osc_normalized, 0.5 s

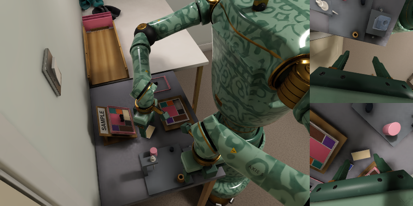R 476 32 41, 0 0 -100, 62 78 0, 71. L 381 300 132, 0 0 -100, -100 1 0, 70. Base. Camera 547 514 746, -14 -64 -76, -96 27 -5

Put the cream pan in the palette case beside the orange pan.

[-0.015, 0.017, -0.114, -0.005, 0.007, 0.022, -0.30, 0.000, 0.000, 0.000, 0.000, 0.000, 0.000, -0.28, 0.000, 0.000, 0.000]
